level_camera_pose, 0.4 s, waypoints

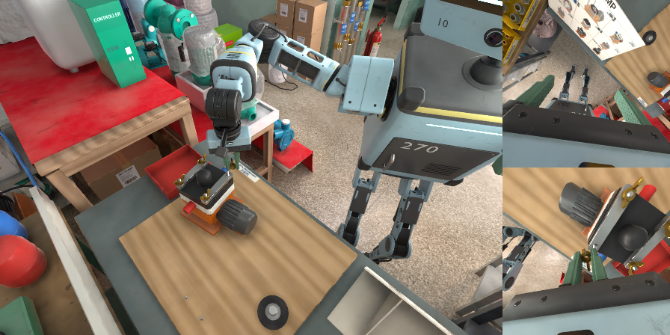R -74 558 518, 0 100 0, -99 0 -12, 17. L 414 293 242, 0 100 0, -96 0 28, 110. Base. Camera 772, -3 74 67, 100 3 0
R481640380500600500401500488017 L603573310500600500404500528110 B500500500

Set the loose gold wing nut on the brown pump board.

R501651382501600500400501491000
